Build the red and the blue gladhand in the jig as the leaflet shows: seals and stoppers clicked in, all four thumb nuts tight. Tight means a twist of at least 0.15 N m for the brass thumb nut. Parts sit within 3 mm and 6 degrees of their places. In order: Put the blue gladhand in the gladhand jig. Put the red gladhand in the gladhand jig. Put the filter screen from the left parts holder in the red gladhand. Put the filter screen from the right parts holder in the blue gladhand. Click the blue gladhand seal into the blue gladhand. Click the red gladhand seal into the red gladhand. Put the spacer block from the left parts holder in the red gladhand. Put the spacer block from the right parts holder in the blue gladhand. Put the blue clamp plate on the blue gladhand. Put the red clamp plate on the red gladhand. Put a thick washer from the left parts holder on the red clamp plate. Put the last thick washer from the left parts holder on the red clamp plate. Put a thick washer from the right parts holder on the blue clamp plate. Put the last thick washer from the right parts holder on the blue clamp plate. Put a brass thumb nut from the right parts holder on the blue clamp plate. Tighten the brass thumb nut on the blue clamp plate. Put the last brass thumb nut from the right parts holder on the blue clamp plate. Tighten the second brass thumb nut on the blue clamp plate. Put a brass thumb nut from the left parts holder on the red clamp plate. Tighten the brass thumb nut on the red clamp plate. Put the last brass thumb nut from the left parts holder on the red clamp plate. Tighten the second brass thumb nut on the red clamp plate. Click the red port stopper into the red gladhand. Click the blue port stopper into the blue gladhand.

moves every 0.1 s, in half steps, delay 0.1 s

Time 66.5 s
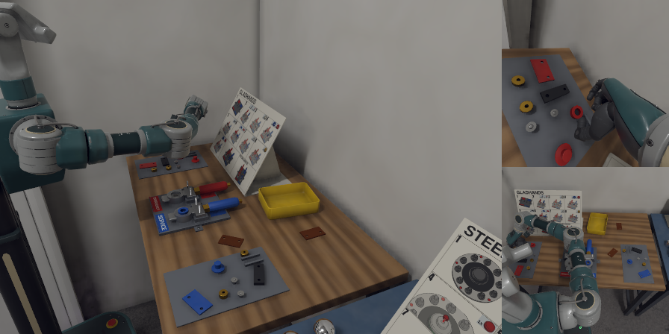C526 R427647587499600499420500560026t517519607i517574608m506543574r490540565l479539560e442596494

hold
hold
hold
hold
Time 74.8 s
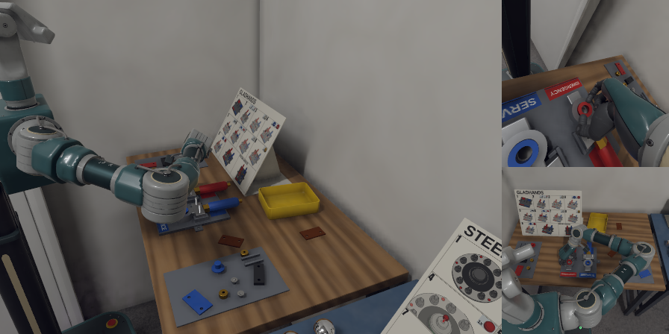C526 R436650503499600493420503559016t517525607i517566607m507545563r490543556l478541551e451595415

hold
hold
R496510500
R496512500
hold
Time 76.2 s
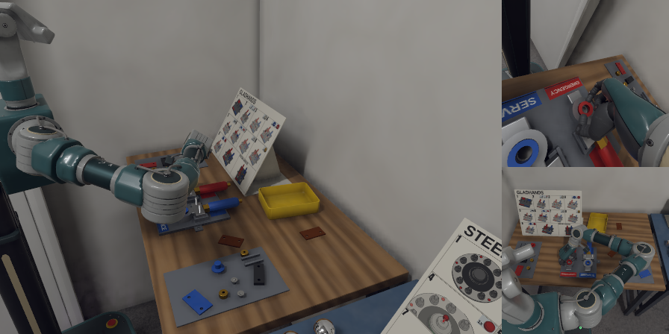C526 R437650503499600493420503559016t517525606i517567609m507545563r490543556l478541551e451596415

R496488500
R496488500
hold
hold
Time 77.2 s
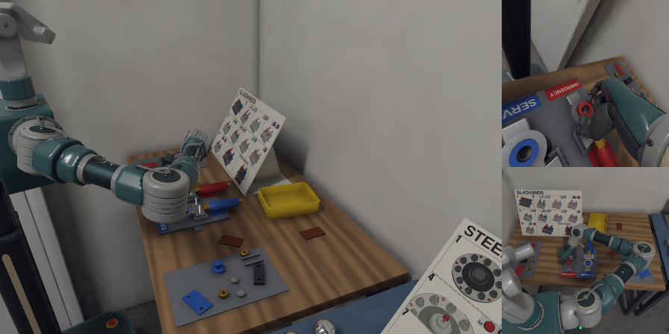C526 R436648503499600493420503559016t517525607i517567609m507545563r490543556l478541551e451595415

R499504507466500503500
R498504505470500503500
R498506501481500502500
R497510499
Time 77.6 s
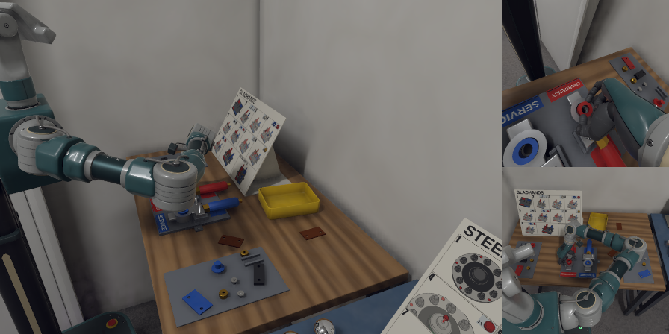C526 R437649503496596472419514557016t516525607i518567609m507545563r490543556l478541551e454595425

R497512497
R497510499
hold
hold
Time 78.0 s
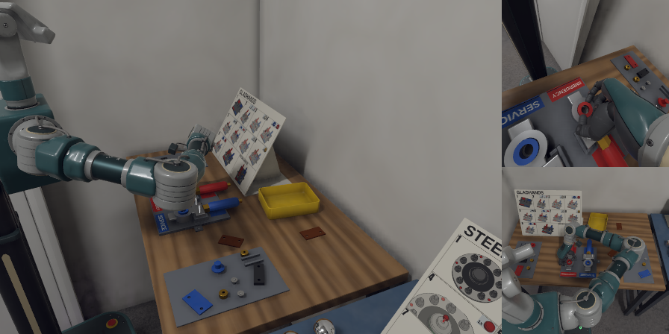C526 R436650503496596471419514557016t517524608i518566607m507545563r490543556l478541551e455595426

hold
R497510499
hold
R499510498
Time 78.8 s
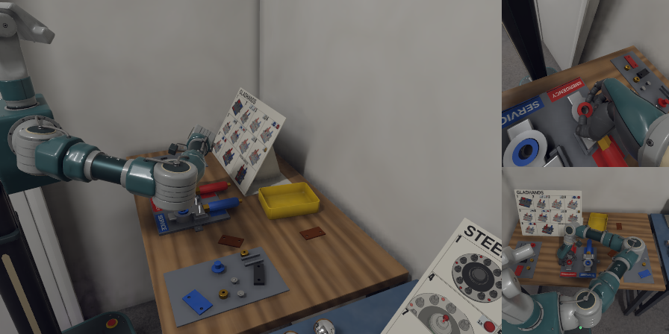C526 R436650503496596471419514557016t517524608i518566607m507545563r490543556l478541551e455595426

R500512500
R500514500
hold
hold
R499508498t501506497i500494499
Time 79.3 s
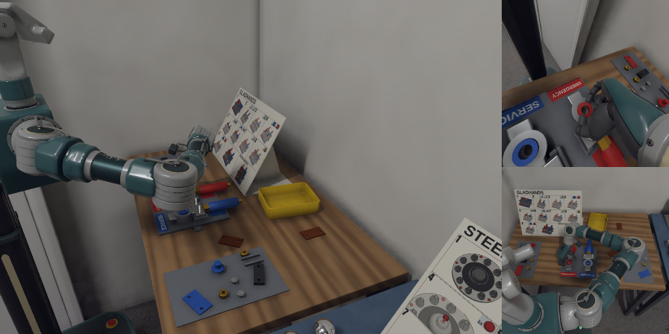C526 R436650503496596471419513557016t517524608i518565607m507545563r490543556l478541551e455595426

R499502498
R499496498
R500492500
R498492501
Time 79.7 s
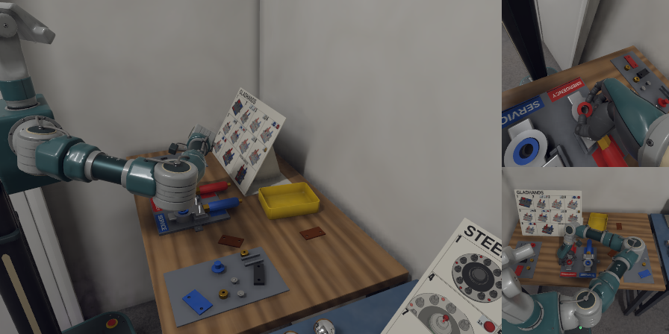C526 R437650503496596471419514557016t518525608i517566608m507545563r490543556l478541551e455595426

hold
Rt499504498
hold
hold
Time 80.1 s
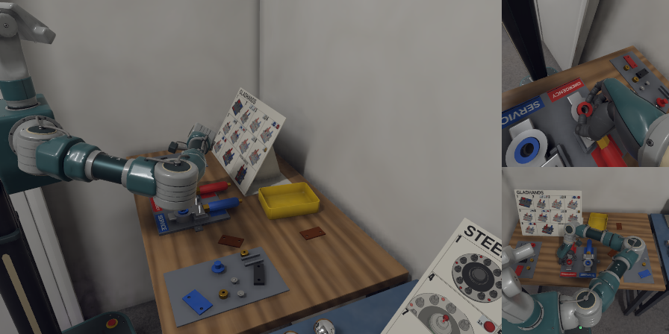C526 R437649503496596471419514557016t518525607i517566608m507545563r490543556l478541551e455595426

hold
hold
R497502499494500501500
R496502502488500503500e505494515
R496506502490500502500t499504498i502492497
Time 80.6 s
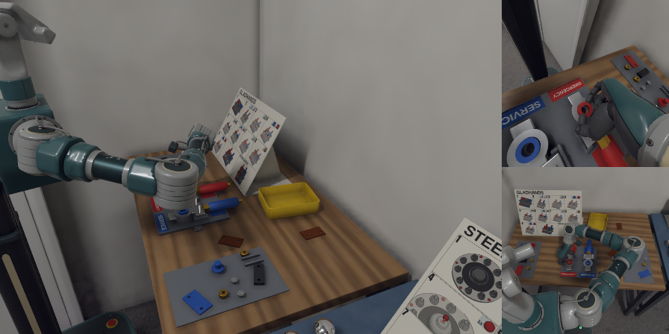C526 R437649502496595468419515557016t517525607i517566608m507545563r490543556l478541551e455595427

R496508502
R497510499
R497510499
hold
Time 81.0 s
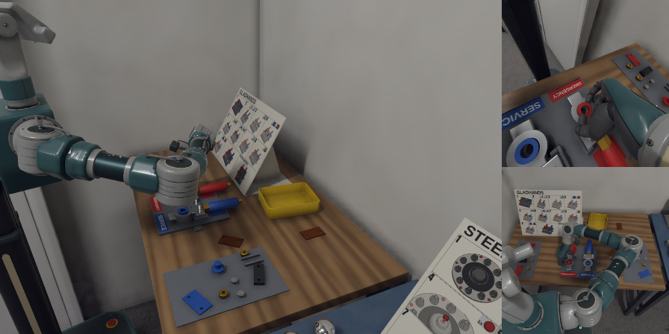C526 R436650503495594466419516556016t517524608i518565607m507545563r490543556l478541551e455594429

R499508498
hold
hold
R499510498
R499512498
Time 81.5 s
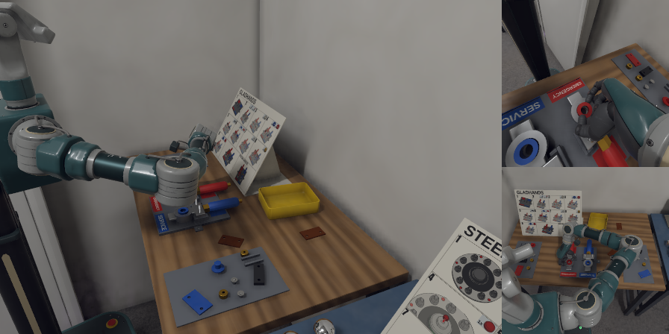C526 R436650503494594466419516556016t517524608i519565606m507545563r490543556l478541551e455595429

hold
hold
R498512496
R498514496
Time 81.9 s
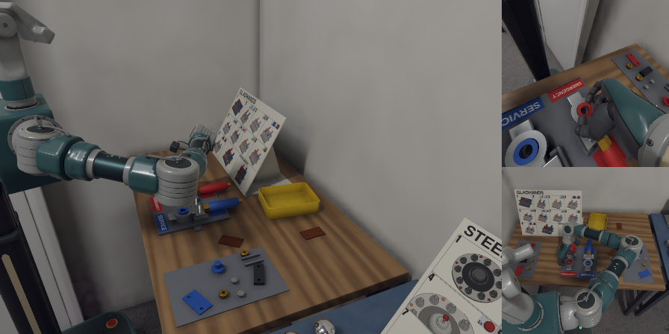C526 R436650503494594466419515556017t517523608i519565606m507545563r490543556l478541551e455595429

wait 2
R498508496t499503499i500497500
R498504496t499500500i500499500
R498502496t500499500i500501500
R498500496500500500500t500498500i500502500
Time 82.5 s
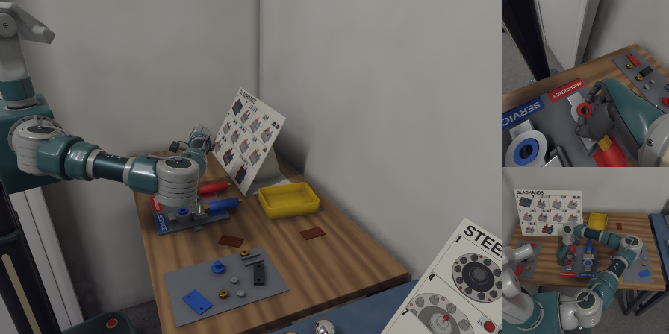C526 R436650503495594466419516556017t517523609i519565606m507545563r490543556l478541551e455595429

R498494496512500497500t500497500i500503500
R497490495524500495500t500496500i500503501
R496486495532500494500t499497499i499507501m500499504r500500503l500500502
R497488497535500495500i498506501m500498507r500499504l500499503
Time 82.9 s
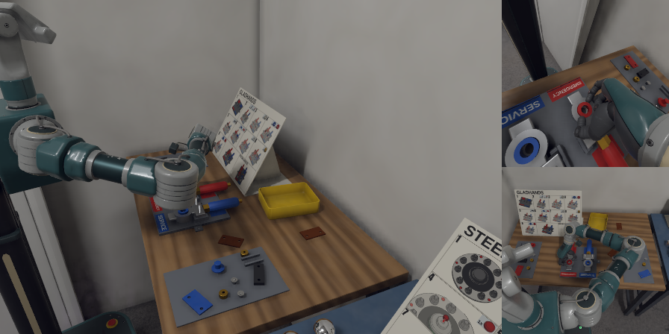C526 R437649502496597476419511558022t517519608i519568606m507544563r490543556l478541551e454595422

R500488500535500495500t499500499m500499508r500498507l501498506
R501492502531500497500t500501499m500500506
R501494502521500497500m500501504r500500503l500500503
Rr500500502l500500502
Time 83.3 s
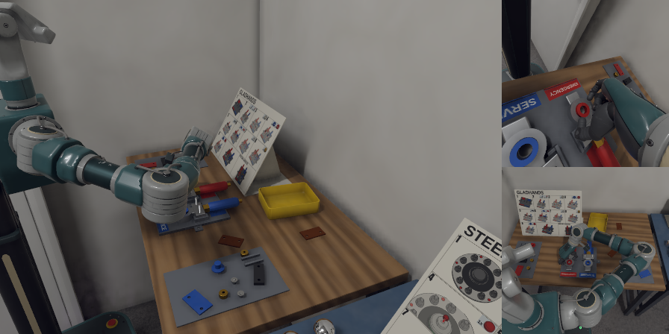C526 R437647503499600496419502559025t516519607i517573607m507543571r490541563l479539557e451595414

Rm500500502r500500502
hold
Rr500500502l501500501
Rt500506500i500496501
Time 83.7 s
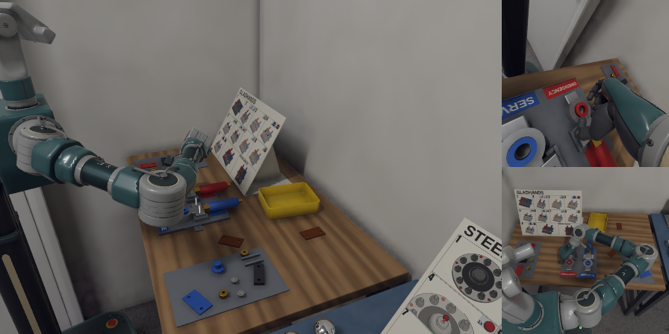C526 R437647503500600500419500559024t517520607i517574607m507543574r490541565l478539559e450595412

hold
R496500502i500495501
Ri501495500
Ri501496500
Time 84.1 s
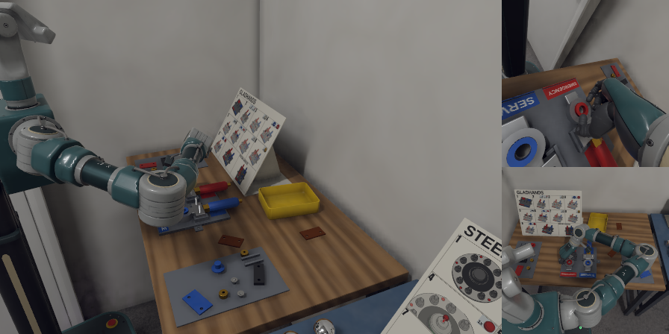C526 R437647503500600500419500559015t517525607i517568608m507543574r490541566l479539559e450595412

R497500499t500501500
Rt501503500
Rt500500499i500498499
Rt500502498i500496498m500500498r500500498l500500499
Rt500500499i500499500m500501500r500499500l500499500
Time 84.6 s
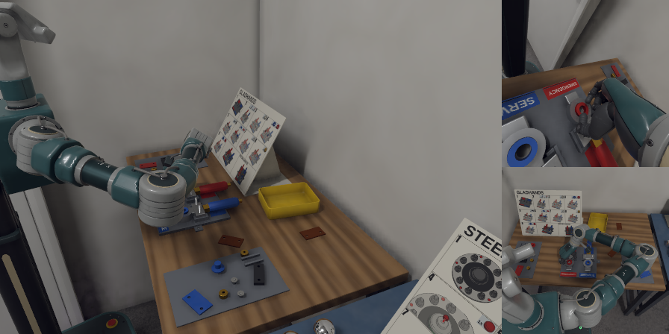C526 R437647503500600500419500559012t517527607i518565608m507543574r490541566l479539559e450595412

R496502502t500502500i500498500m500500499r500500499l500500499
R496504502i500502501m500500501r500500501l500500501
R498506501
R498506501
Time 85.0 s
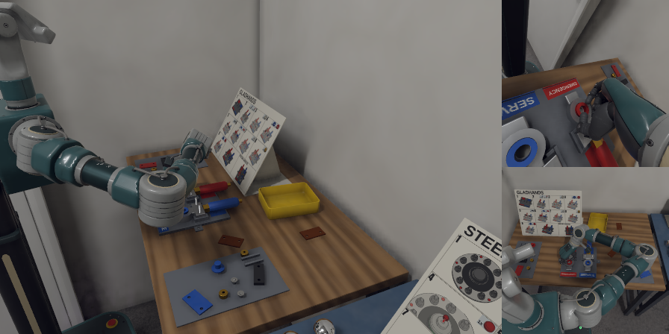C526 R437648503500600500419500559010t517529606i518564608m507543574r490540566l479539559e450596412

R498508501
R496508502
R497506499
R497504499
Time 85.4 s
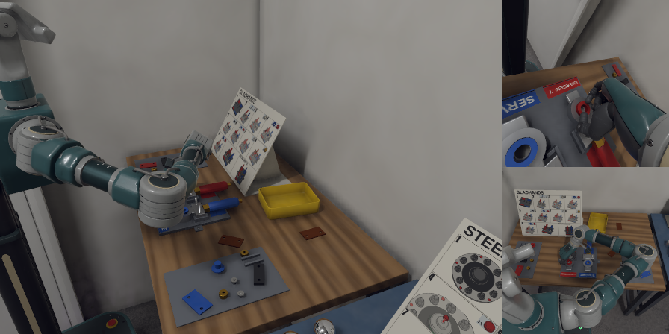C526 R437649503500600500419500559010t517529606i518565607m507543574r490541566l479539560e450596413

Rt501500501
Ri499500501
hold
Rt500497500i499503501
R498502501
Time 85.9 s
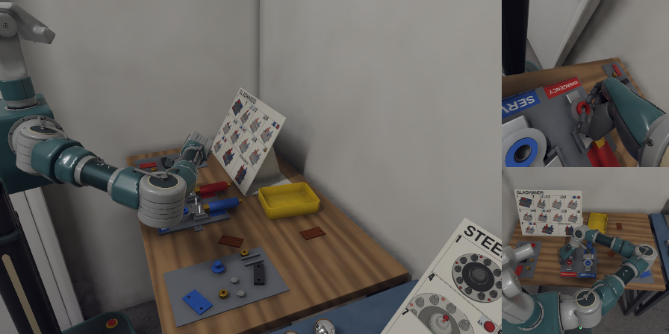C526 R437649503500600500419500559010t518529606i518564607m507543574r490541566l479539560e450596412

R498500501i499504501
R496496502
R496490502500502500500i499504501
R494470507500506500500i500502501
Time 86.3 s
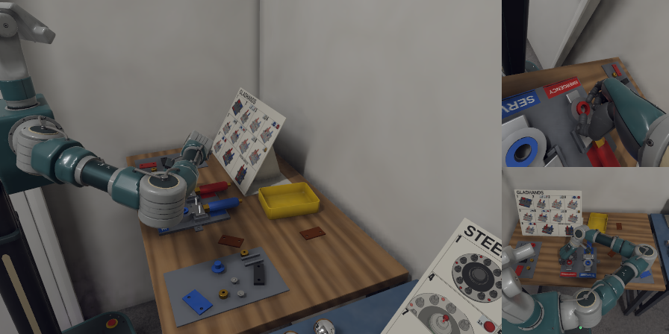C526 R437649503500600500420500560015t518526606i517568608m507543574r490541566l479539560e450596413

R492448517500512500500i500499500e505474502
R482446546500518500500
R471460575499522498500
R465478596500522500500
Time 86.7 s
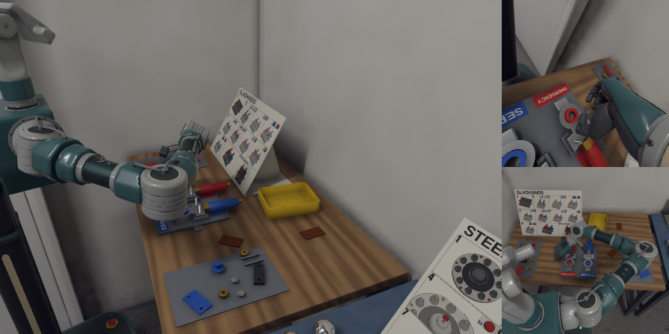C526 R435640509499600500425500567015t517526606i517568608m507543574r490541566l479539560e451593414

R464490603502522499500t500501500
R464496603502520499500
R463498601502520499500e516496592
R463498601502520499500
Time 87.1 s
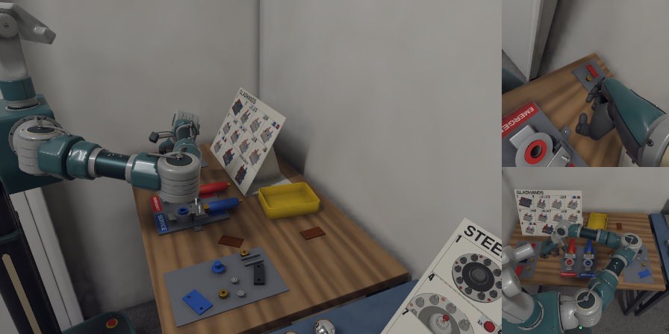C526 R428638529500600500436500577014t518527606i517568608m507543574r490541566l479539560e456593431

R464498603502520499500
R462498603502520499500
R462498603501520497500
R464498603501520497500e490490597
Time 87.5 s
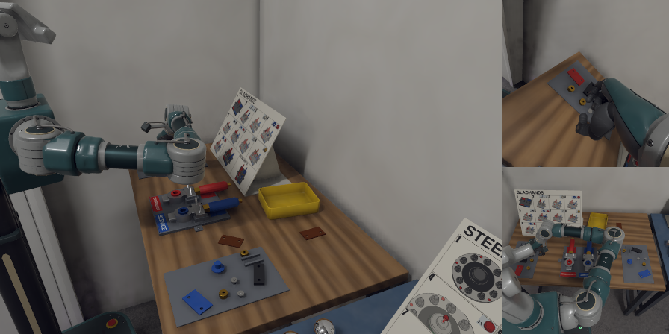C526 R421638550499600500447500585014t518527606i517568608m507543574r490541566l479539560e457592450

R465500600502520499500e484488595
R467508595502522499500
R469520585502522499500
R478532558502518499500
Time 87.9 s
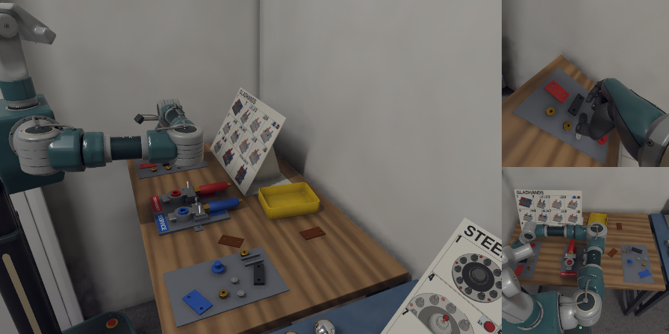C526 R415639569500600499460500592014t518527606i517568608m507543574r490541566l479539560e454590470

R489540529502514499500
R498530505
hold
R497502499
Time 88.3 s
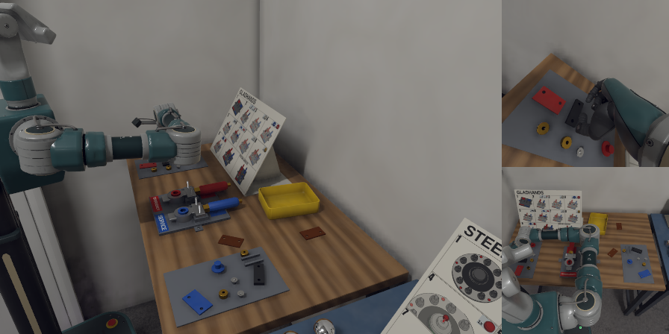C526 R413645575500600500467500594014t518527606i517568608m507543574r490541566l479539560e452593477

hold
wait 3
Rt500497504i500503505m499500504
Rt500487514i500515515m499505523
Rt499473517i502529516m498529544
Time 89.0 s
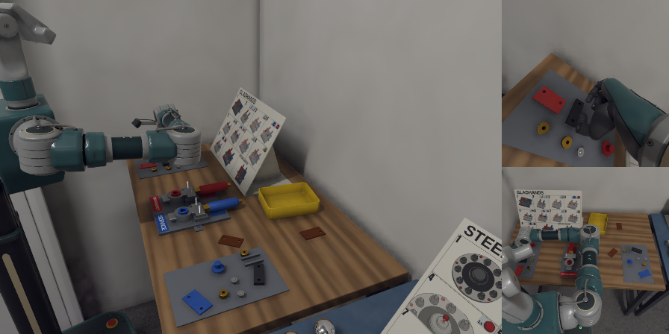C526 R413645575500600500467500594015t517526607i517568610m506543575r490541566l479539560e452594477

Rt500468512i506529510m498552544
Rt500476503i506520501m499553525
Rt498488499i505509498m503536506
Rt498494499i502503499m502516500
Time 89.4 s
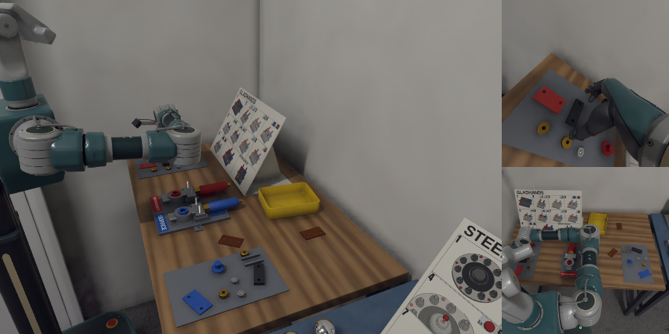C526 R413645575500600500467500594088t517493625i522603625m504590625r490541566l479539560e452594477

hold
Rm501502500
hold
hold
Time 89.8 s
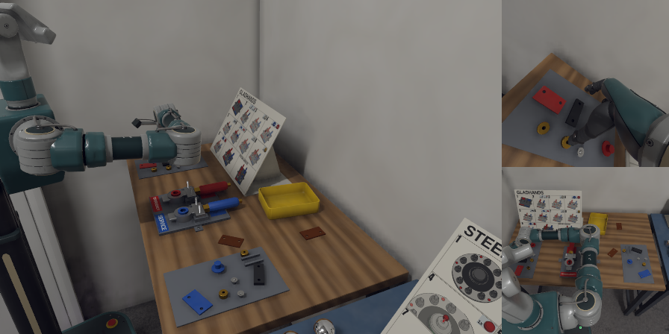C526 R413645575500600500467500594096t516488623i524604625m506606625r490541566l479539560e452594477

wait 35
R498504501t499504501i500499500m500499500
R498508501t499511502i500493501m500493500
R496512502i500489500m500488500
R496512502m500488500
R496514502t500504500i500496498m500495500
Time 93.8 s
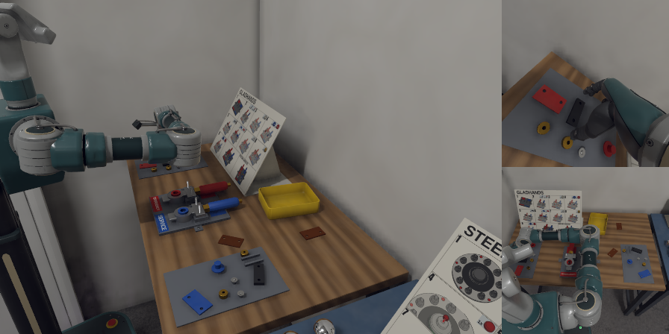C526 R413647575500600500467500594083t515497625i523593627m506597625r490541566l479539560e451594477

R498518501t500503500i500501499m500496500
R496526502t500503500i500499500
R496530502i500498500m500498500
R496522502t501506501i500495501m500497500r500500497l500500498
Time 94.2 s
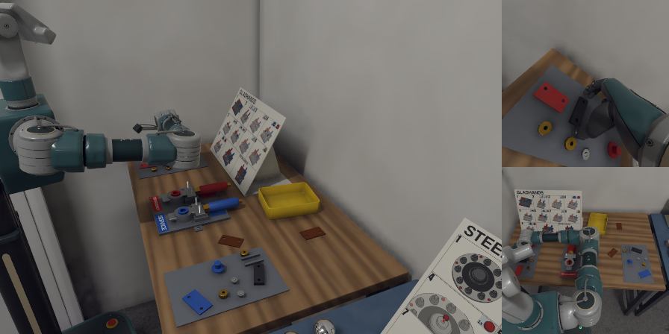C526 R413651575500600500467500594076t515501625i523591625m506591625r490541566l479539560e451597477

Rt500499500i501500500m500499500r499500500l501500500
R497502499t500503500i500499500m500498500r500500499l500500499
Rt500506500i500497500m500496500r500500497l500500498
Rr500500497l500500497
Rt501512500i500494500m500493500r500500497
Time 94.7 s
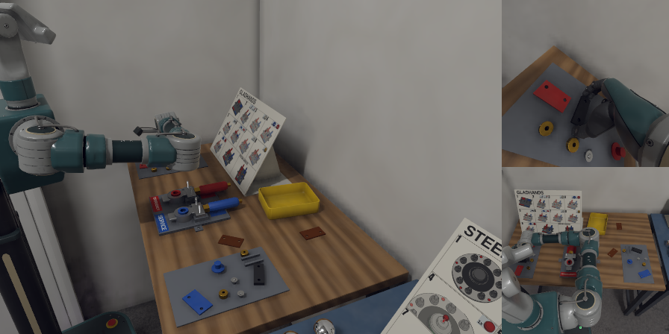C526 R413653575500600501467499594068t515505625i523588626m506588625r490540563l479539557e451598477

Rt501515499i500492500m500492499r500500497l501501498
Rt501515499i500492500l501501498
Rt501516499i499491500m500491499r500500497l501501498
Rt500516498i499490499r500501497l500500498
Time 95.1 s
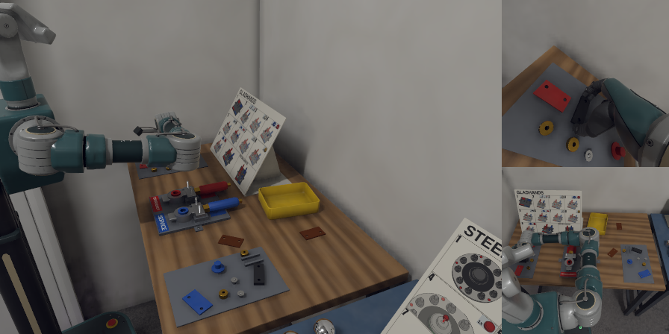C526 R413653575500600500467500594062t515509625i524585626m506585625r490540560l479540554e451598477

Rl500500498
Rr500501498l500500498
hold
hold
R498498501t501517499r499501499l500501499
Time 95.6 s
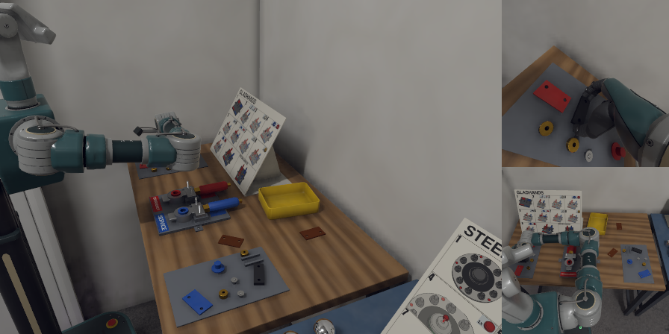C526 R413653575500600501467499594061t515508624i523584625m506585625r490541557l479540552e451598477

R499492498
R501466493e506474495
R508442479
R523438450
R537454419
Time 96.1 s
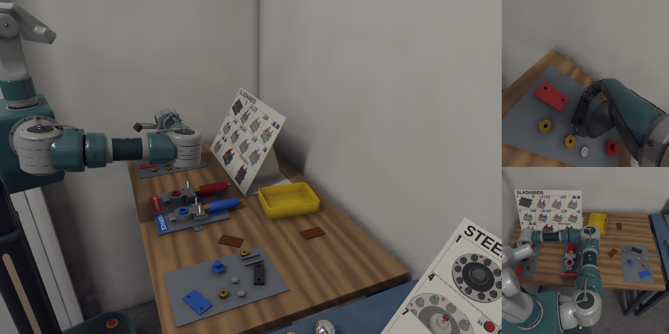C526 R414647574500600500467500594061t515508624i523584625m507585625r490542556l478541551e452594475

R551470400498498501500
R553480394
R553486394e512488387
R551488395
